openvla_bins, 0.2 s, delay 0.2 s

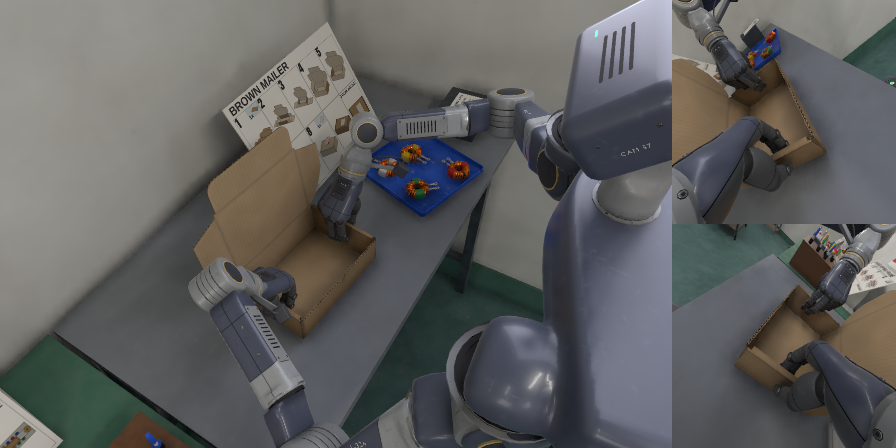R 23 18 1150, 8 62 78, -58 66 -47, 3, tips 17 39 124, 24 57 124, 9 57 123, -10 44 55, -23 41 51. L -110 174 1020, 2 69 72, -53 62 -58, 4, tips 14 -38 122, 22 -56 124, 6 -58 123, -10 -43 56, -22 -42 50. Base. Camera 922, -6 -66 -75

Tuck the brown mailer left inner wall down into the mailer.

128 128 128 128 128 128 0 128 128 128 128 130 129 128 131 130 128 128 128 128 128 128 128 129 130 127 128 128 2 128 129 128 128 127 128 128 127 129 128 128 128 128 128 128 128 128 128
